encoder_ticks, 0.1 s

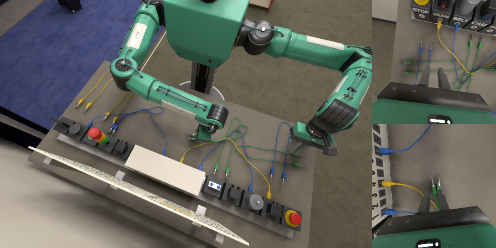R joints 91 -8 -94 81 89 -100 167, 502 146 82, 4 -25 -97, -98 -20 1, 21. L joints 67 94 -54 117 90 -86 24, 466 519 187, 28 0 -96, 0 -100 0, 21. Torso joints 565. Base. Camera 784 187 819, -38 -13 -91, -37 93 2
3088,1953,973,2965,3064,910,3950,21,2807,3114,1431,3382,3077,1074,2326,21,565,0,0,2048

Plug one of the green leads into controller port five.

3065,1978,947,2976,3037,935,3941,26,2806,3115,1430,3383,3076,1076,2327,21,566,0,0,2048
